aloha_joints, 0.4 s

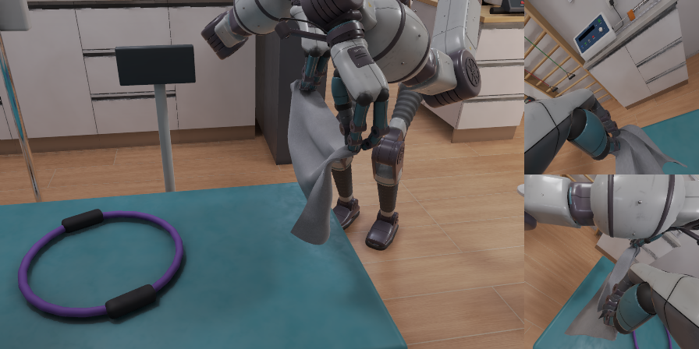R joints 91 21 -52 112 49 -99 21, 679 59 352, -6 -18 -98, 70 69 -17, 0, tips 22 43 154, 33 61 155, 6 60 154. L joints 89 16 -26 78 -7 -115 61, 914 293 353, -7 6 -100, -50 -87 -2, 0, tips 23 -41 154, 32 -61 155, 6 -62 155. Torso joints 304. Camera 1599 565 688, -72 -50 -49, -58 82 1
[1.557, 0.286, -0.454, 1.364, -0.125, -2.010, 1.071, 0.00, 0.023, -0.041, 0.154, 0.032, -0.061, 0.155, 0.006, -0.062, 0.155, 1.591, 0.364, -0.911, 1.956, 0.858, -1.723, 0.364, 0.00, 0.022, 0.043, 0.154, 0.033, 0.061, 0.155, 0.006, 0.060, 0.154, 0.304]

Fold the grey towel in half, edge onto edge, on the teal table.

[1.554, 0.275, -0.439, 1.363, -0.146, -2.010, 1.057, 0.00, 0.023, -0.067, 0.145, 0.029, -0.046, 0.148, 0.007, -0.054, 0.151, 1.593, 0.364, -0.909, 1.955, 0.862, -1.724, 0.363, 0.00, 0.023, 0.066, 0.145, 0.029, 0.047, 0.149, 0.007, 0.053, 0.150, 0.303]
